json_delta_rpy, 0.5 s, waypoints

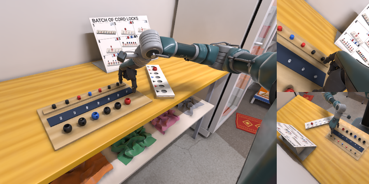R 554 -128 45, 0 0 -100, 100 -10 0, 53, tips 15 2 124, 15 96 126, 6 43 74, -10 40 66, -22 39 59. Base. Camera 138 249 367, 57 -62 -53, -71 -70 4

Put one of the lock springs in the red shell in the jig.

{"arm": {"position": {"x": 1.0, "y": 2.1, "z": -14.3}, "grip": 0.24, "thumb": {"thumb_x": 1.9, "thumb_y": 21.2, "thumb_z": -17.9}, "index": {"index_x": 1.2, "index_y": -22.9, "index_z": -18.0}, "middle": {"middle_x": 0.1, "middle_y": -0.4, "middle_z": 0.3}, "ring": {"ring_x": -0.1, "ring_y": 0.3, "ring_z": -0.2}, "little": {"little_x": 0.2, "little_y": 0.0, "little_z": 0.0}}, "base": {"forward": 0.1, "left": 0.0, "turn_left": 0.0}}
